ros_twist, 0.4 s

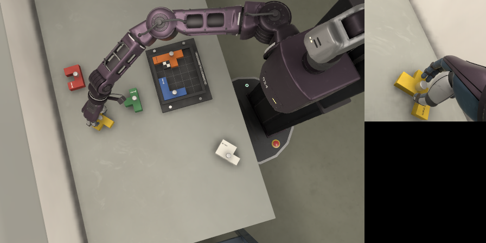R 665 -192 42, 1 0 -100, 87 50 0, 34, tips 13 16 104, 18 62 105, 4 63 105, -7 27 57, -16 28 52. Base. Camera 465 109 1130, -7 -15 -99, -91 40 0

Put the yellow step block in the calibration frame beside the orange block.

twist: {linear: {x: 0.000, y: -0.001, z: 0.000}, angular: {x: 0.00, y: 0.00, z: 0.00}}
gripper: {position: 0.020}
thumb: {thumb_x: -0.004, thumb_y: 0.028, thumb_z: 0.003}
index: {index_x: 0.003, index_y: -0.014, index_z: 0.004}
middle: {middle_x: -0.002, middle_y: -0.012, middle_z: 0.002}
ring: {ring_x: 0.000, ring_y: 0.000, ring_z: 0.000}
little: {little_x: 0.000, little_y: 0.000, little_z: 0.000}
cmd_vel: {linear: {x: 0.000, y: 0.000}, angular: {z: 0.000}}
